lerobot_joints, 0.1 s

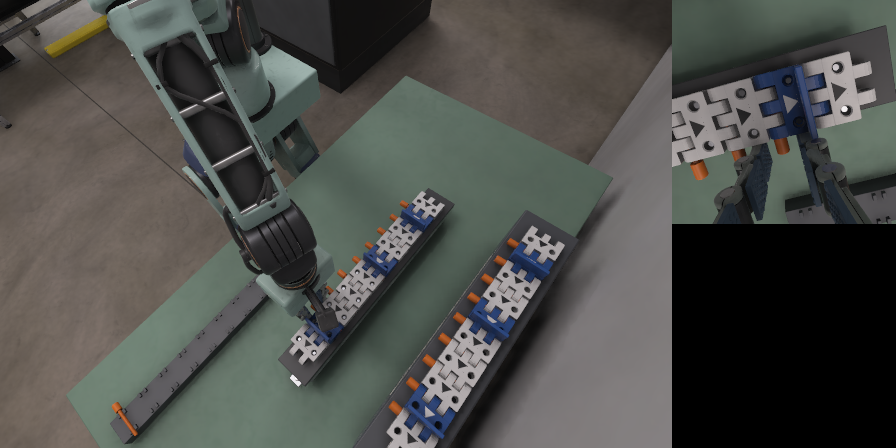R joints 41 31 16 115 -14 36 -16, 416 -207 83, 0 0 -100, 1 -100 0, 28. Torso joints 380. Base. Camera 598 -273 708, -36 30 -88, 74 66 -8
{"j1.pos": 41.5, "j2.pos": 31.0, "j3.pos": 16.1, "j4.pos": 115.0, "j5.pos": -14.4, "j6.pos": 36.0, "j7.pos": -16.4, "grip.pos": 20, "t1.pos": 380.4, "forward.pos": 0.0, "left.pos": 0.0, "turn_left.pos": 0.0}

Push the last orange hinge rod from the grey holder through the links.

{"j1.pos": 41.5, "j2.pos": 31.0, "j3.pos": 16.1, "j4.pos": 115.0, "j5.pos": -14.4, "j6.pos": 35.9, "j7.pos": -16.4, "grip.pos": 22, "t1.pos": 380.4, "forward.pos": -0.2, "left.pos": -0.2, "turn_left.pos": 0.0}
